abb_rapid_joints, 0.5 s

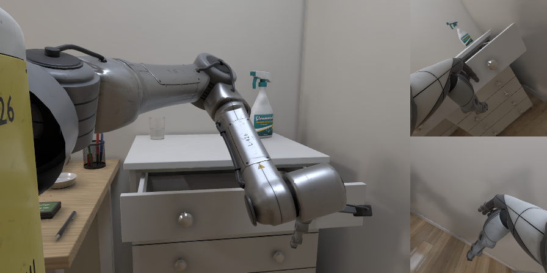R joints 110 41 -59 92 -101 101 -108, 555 22 358, 0 0 -100, 100 0 0, 104, tips 9 -10 133, 25 112 135, 7 113 135, -11 113 131. L joints 78 72 -108 135 49 -116 163, 507 434 12, 8 37 -92, -19 -90 -38, 39, tips 12 -13 134, 16 -89 136, 6 -47 80, -11 -44 71. Torso joints 549. Camera 226 -146 320, 14 97 -17, 99 -15 0
T_ROB_R: MoveAbsJ [109.8,41.3,-58.9,92.2,-100.6,101.0,-107.6], vmax, fine, tool0;
T_ROB_R: g_MoveTo 103.7;
T_ROB_R: Set_thumb [8.8,-10.0,133.1];
T_ROB_R: Set_index [24.9,112.2,134.9];
T_ROB_R: Set_middle [6.5,112.7,135.4];
T_ROB_R: Set_ring [-11.4,113.1,131.4];
T_ROB_L: MoveAbsJ [78.0,72.2,-108.3,134.9,49.0,-115.8,162.9], vmax, fine, tool0;
T_ROB_L: g_MoveTo 39.0;
T_ROB_L: Set_thumb [12.3,-12.6,134.3];
T_ROB_L: Set_index [16.4,-88.9,135.7];
T_ROB_L: Set_middle [6.2,-46.7,80.5];
T_ROB_L: Set_ring [-10.6,-43.6,71.3];
Set_torso [549.2];

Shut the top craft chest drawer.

T_ROB_R: MoveAbsJ [109.8,41.3,-58.9,92.1,-100.6,101.0,-107.7], vmax, fine, tool0;
T_ROB_L: MoveAbsJ [77.5,75.6,-108.8,134.5,45.8,-112.7,159.6], vmax, fine, tool0;
T_ROB_L: g_MoveTo 38.8;
T_ROB_L: Set_thumb [12.4,-12.6,134.4];
T_ROB_L: Set_index [16.4,-89.0,135.7];
T_ROB_L: Set_middle [6.2,-46.7,80.6];
T_ROB_L: Set_ring [-10.6,-43.6,71.8];
